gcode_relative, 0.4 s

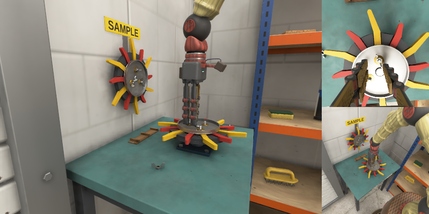R 553 -181 107, 1 0 -100, -14 -99 0, 35. Base. Camera 430 372 260, 39 -90 -21, -92 -39 0

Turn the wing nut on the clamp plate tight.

G91 G1 X10.5 Y24.0 Z-0.1 A0.0 B0.0 C0.0 S34.4
